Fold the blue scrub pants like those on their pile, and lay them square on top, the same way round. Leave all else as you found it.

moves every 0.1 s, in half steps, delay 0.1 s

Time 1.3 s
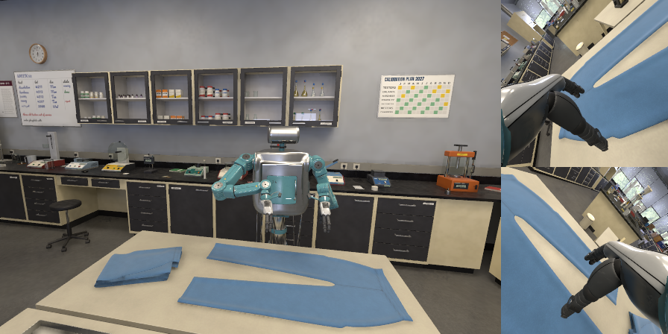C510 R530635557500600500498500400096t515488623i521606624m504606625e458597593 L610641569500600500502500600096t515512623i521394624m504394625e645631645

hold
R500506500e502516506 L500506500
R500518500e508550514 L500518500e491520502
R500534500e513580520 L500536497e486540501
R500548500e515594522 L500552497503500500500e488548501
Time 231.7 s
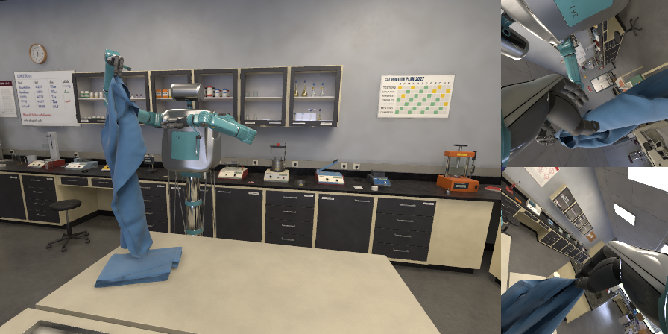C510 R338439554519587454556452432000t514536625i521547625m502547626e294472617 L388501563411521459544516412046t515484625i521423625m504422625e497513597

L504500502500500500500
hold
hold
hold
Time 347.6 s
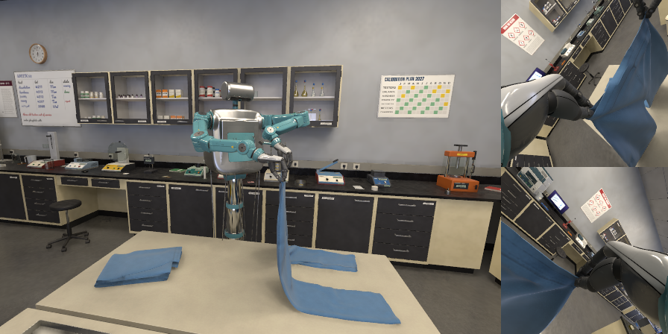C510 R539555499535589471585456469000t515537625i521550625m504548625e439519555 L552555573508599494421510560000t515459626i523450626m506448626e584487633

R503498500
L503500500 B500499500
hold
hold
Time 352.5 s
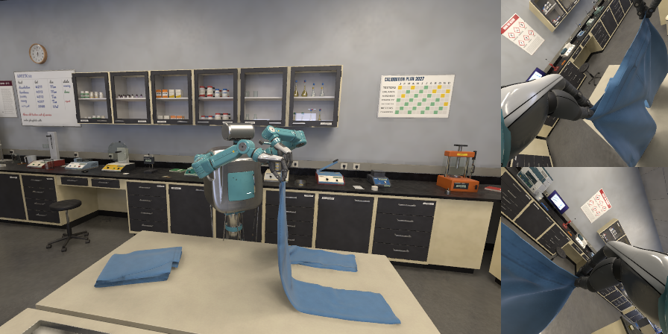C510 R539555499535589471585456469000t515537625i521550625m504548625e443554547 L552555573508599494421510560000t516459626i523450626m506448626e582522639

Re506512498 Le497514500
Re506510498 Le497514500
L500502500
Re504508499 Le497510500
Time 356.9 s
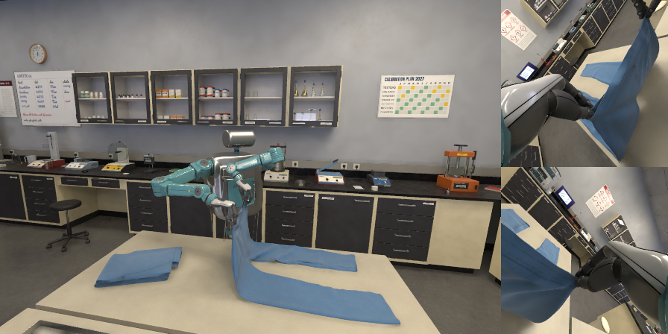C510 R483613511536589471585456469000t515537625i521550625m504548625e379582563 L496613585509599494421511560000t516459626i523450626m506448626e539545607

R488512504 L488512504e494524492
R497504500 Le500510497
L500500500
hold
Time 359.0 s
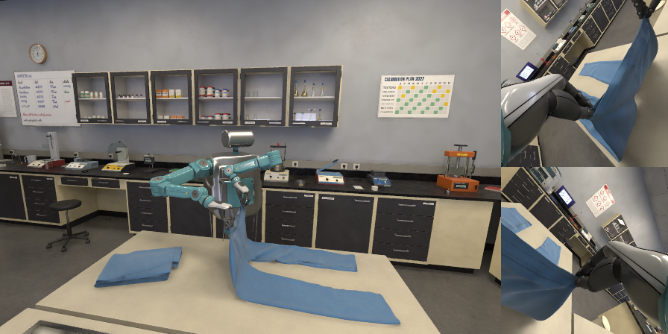C510 R481616512535589471585456469000t515537625i521550625m504548625e378583563 L494615586508599494421510560000t516459626i523450626m506448626e538548607

R514498499 L514498499 B496495500
R518498496e513498490 L518500496 B495494500
R519500495e517502489 L520500497 B494493500
R520500497e517508489 L519500498 B493492500
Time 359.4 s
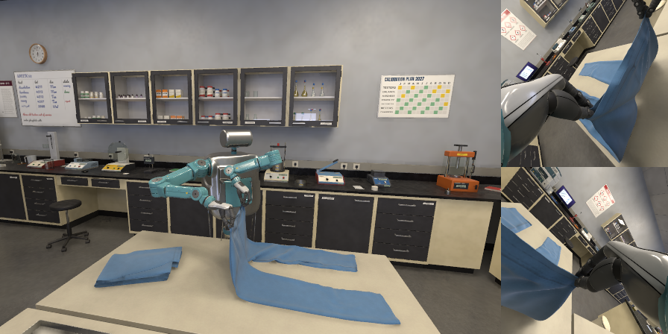C510 R481615512535589471585456469000t515537625i521550625m504548625e377584561 L495615586508599494421510560000t516459626i523450626m506448626e538548608

R522500498 L520500497 B493491500
R523500494 L525498496 B493491500
R526500495 L526498495 B493490500
R528498496 L528500496 B492490500
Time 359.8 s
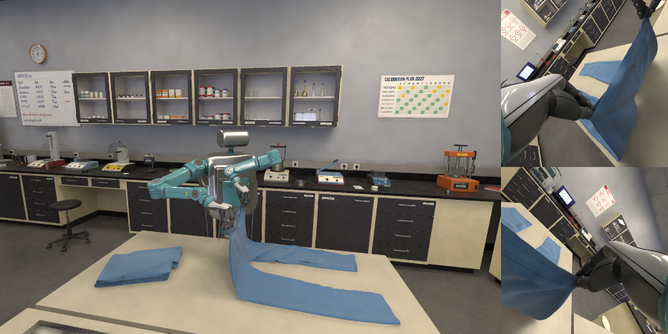C510 R481616512535589471585457469000t515537625i521550625m504548625e377586559 L494615586508599494421510560000t516459626i523450626m506448626e538547610

R528498496 L528500496 B491489500
R529498495 L529500495 B491489500
R529500495 L531500494 B491489500
R531500494 L532500495 B491488500
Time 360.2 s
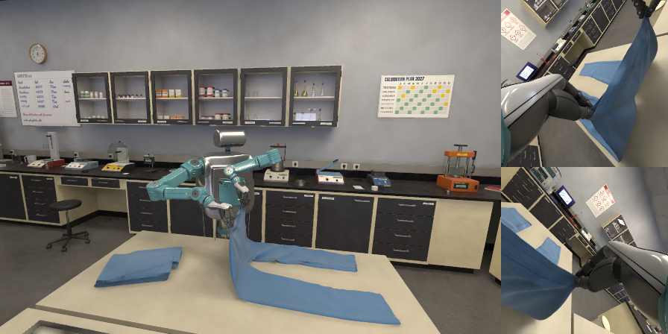C510 R481615512536589471585456469000t515537625i521550625m504548625e376588558 L494615586508599494421510560000t516459626i523450626m506448626e538547612

R532500495 L532498495 B490487500
R532500495 L532498495 B490487500
R533500494 L533500494 B490488500
R536498494 L536500494 B490488500
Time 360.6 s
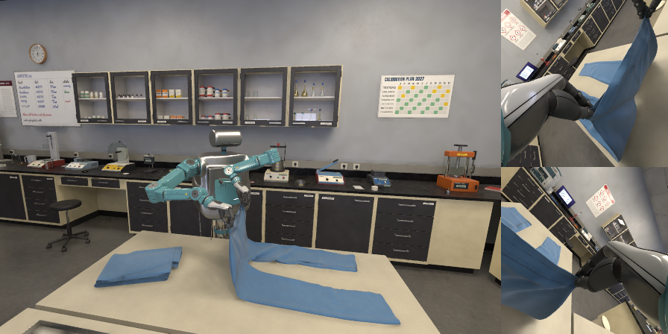C510 R480616512535589471585456469000t515537625i521550625m504548625e375590557 L494615586508599494421510560000t516459626i523450626m506448626e537547616

R536498494 L536500494 B489487500
R533500494 L533500494e528494516 B489486500
R531500494 L532500495e526490517 B489486500
R533500494 L533500494 B490487500
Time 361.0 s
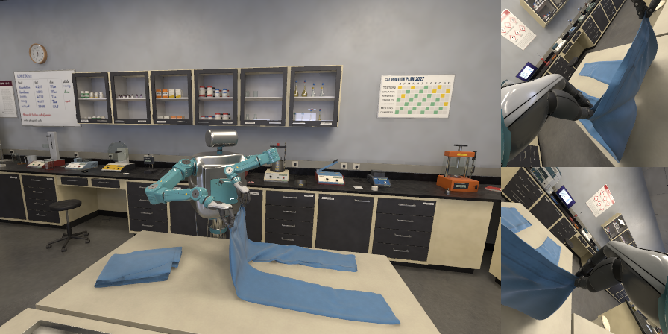C510 R480615511535589471585456469000t515537625i521550625m504548625e375592556 L494615585508599494421510560000t516459626i523450626m506448626e536545621

R536500494 L536500494 B490487500
R536500494 L536500494 B489487500
R533498494 L533498494 B489487500
R532498495 L532498495 B490487500
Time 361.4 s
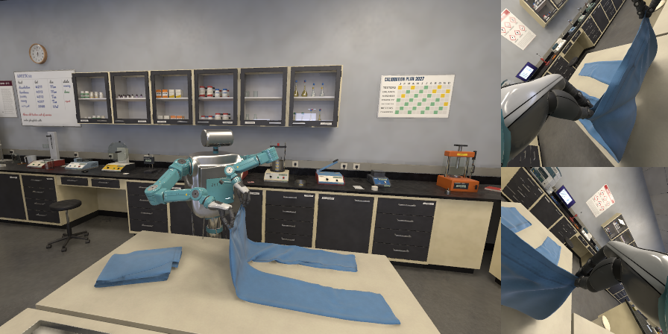C510 R481616511535589472585457469000t515537625i521550625m504548625e375592555 L494616585508599494421510560000t516459626i523450626m506448626e534545625

R533500494 L533498494 B490488500
R533502494 L533500494 B490488500
R532498495 L532500495 B491488499
R529498495 L530500496 B491488500
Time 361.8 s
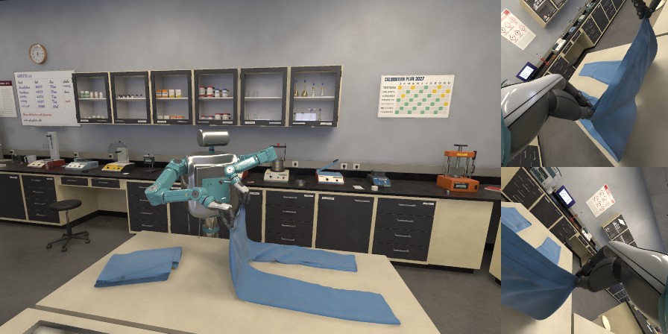C510 R481615511535589471585457469000t515537625i521550625m504548625e375593556 L494615585508599494421510560000t516459626i523450626m506448626e532545631

R528500493 L529500495 B491489500
R529500495 L529500495 B491490500
R528498496 L528498496 B492490500
R526498497 L525498496 B492490500
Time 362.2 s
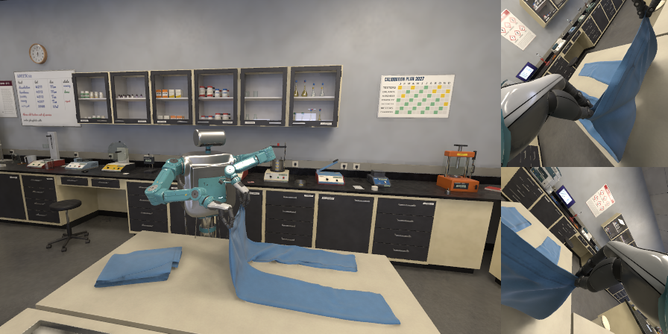C510 R481616511535589471585457469000t515537625i521550625m504548625e376593556 L494615585508599494421510560000t516459626i523450626m506448626e531546635

R523500494 L523500494 B493491500
R522500495 L522500495 B493492500
R522498495 L522500498 B494492500
R519498498 L520500500 B494492500
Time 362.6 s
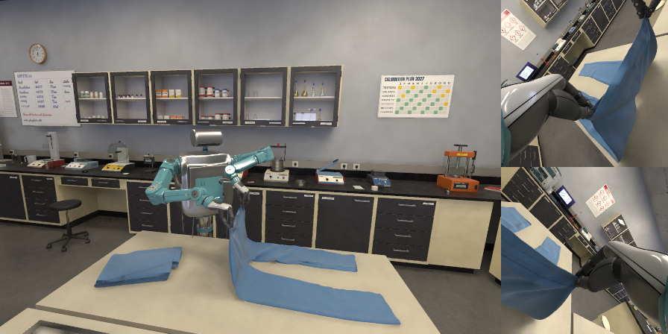C510 R481615511535589471585456469000t515537625i521550625m504548625e376592557 L494615585508599494421510560000t515459626i523450626m506448626e529546638

R516500498 L518500496e510494513 B495493500
R513502497 L515500496 B495494500
R513500497 L513500497 B496495500
R513500497 L512500499 B497496500
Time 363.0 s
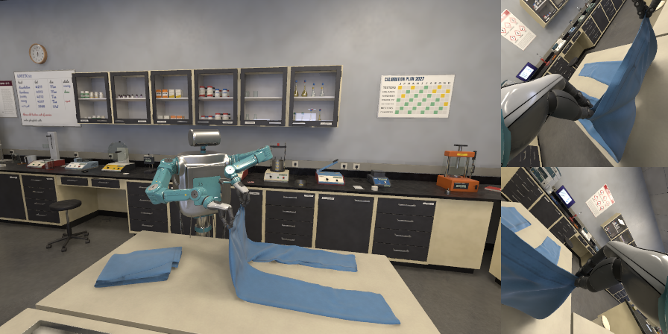C510 R480616511535589471585456469000t515537625i521550625m504548625e376592558 L494615585508599494421510560000t515459626i523450626m506448626e527545641

R510498497 L510498500 B497497500
R507500499 L507500499 B498497500
R506500501 L506500501 B498498500
hold
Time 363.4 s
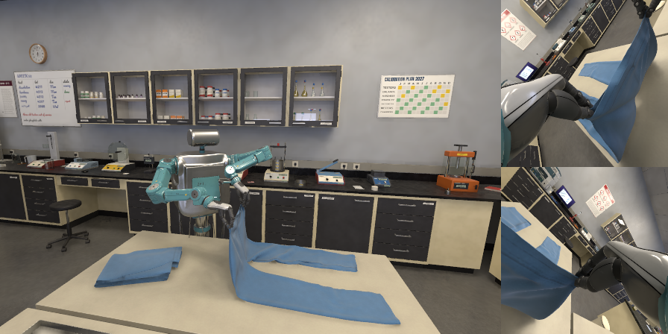C510 R480616511535589471585456469000t515537625i521550625m504548625e376591558 L494615585508599494421510560000t515459626i523450626m506448626e526546643

hold
hold
hold
hold
R500498500 L500498500
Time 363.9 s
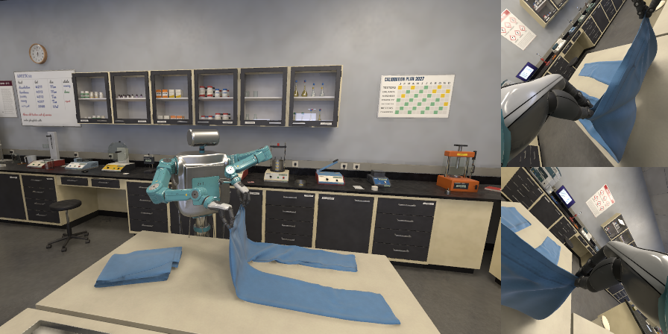C510 R480615511535589471585456469000t515537625i521550625m504548625e377591558 L494615585508599494421510560000t515459626i523450626m506448626e526546643

hold
hold
L500500500
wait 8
R498502501 L498500501
R490508503 L490508503
R480516503 L480516503
R472522504501498502500 L472522504499498498500
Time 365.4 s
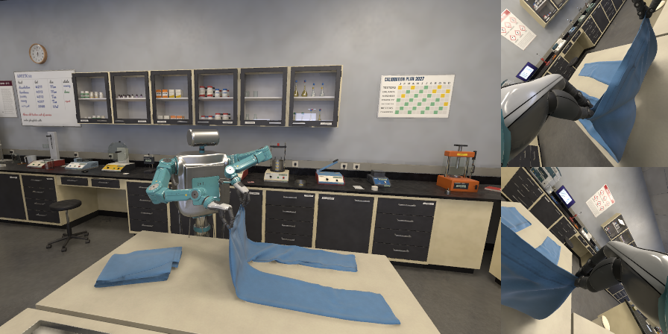C510 R479617511535589471585456469000t515537625i521550625m504548625e374593559 L493617585508599494421510560000t515459626i523450626m506448626e525547642

R469526506 L469526506
R468528508 L468530508
R465530507503498500500 L466532509
R462534507 L463532509500498500500
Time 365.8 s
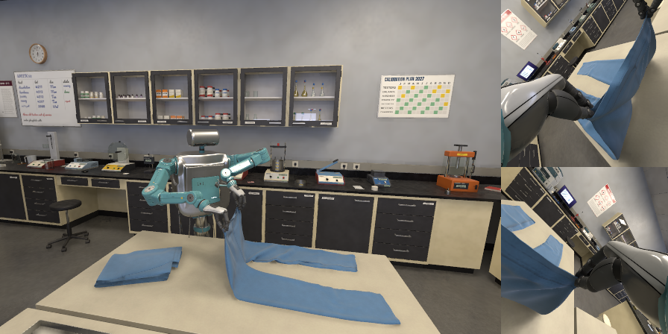C510 R473622513535589472585457470000t515537625i521550625m504548625e367596559 L486622586509599493420511559000t515459626i523450626m506448626e521550636

R462536507 L461534508
R462536507501498502500 L461536508499498498500e466524466
R461538508 L461538508499498498500e463526466
R459540509503498500500 L459540509e458528467
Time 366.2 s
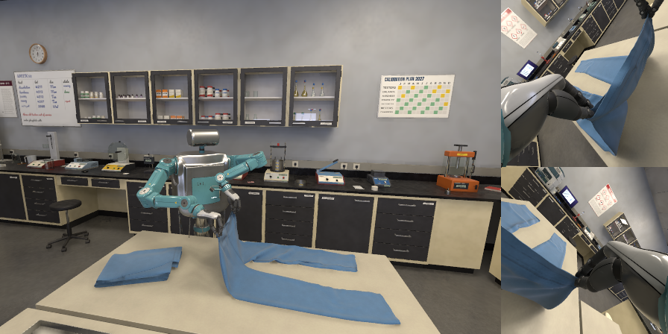C510 R466629514535590474586458470000t515537625i521550625m504548625e361598560 L479629588510599493419512558000t515459626i523450626m506448626e516554630

R458542508503498500500 L458542508500498500500
R459540507501496502500 L461542508499498498500
R459544509502496503500 L459544509499498498500
R461544508 L459544509499498498500
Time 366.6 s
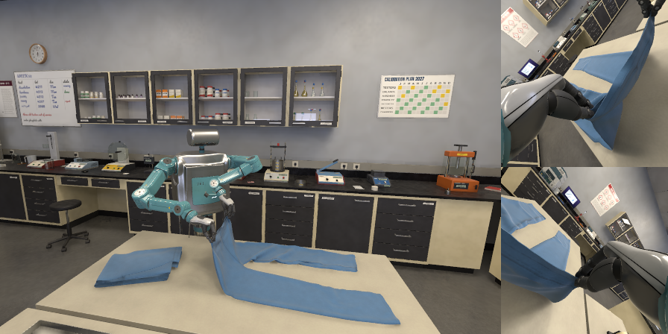C510 R456639516535591476587459472000t515537625i521550625m504548625e352600563 L470639590511599493419513557000t515459626i523450626m506448626e506563622

R461546508503498500500 L461544508500498500500
R461546508503498500500 L461544508500498500500e469558486
R462546507503498500500 L463546509499498498500e475576494
R465546507502498503500 L463546509499496498500e474582500
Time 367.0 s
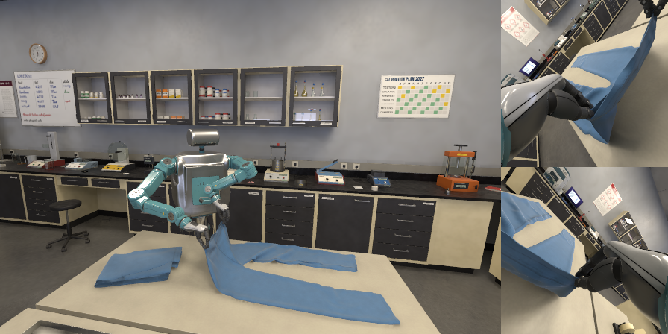C510 R449647518535591477587460472000t515537625i521550625m504548625e347602565 L462647591512599493418514555000t515459626i523450626m506448626e500571620

R467546506502498503500 L466546509e475574504
R468546508503498500500 L468546508e475568507
R469546506503496500500 L469546506498498501500e475566510
R468544505 L469546506498496501500e471564512
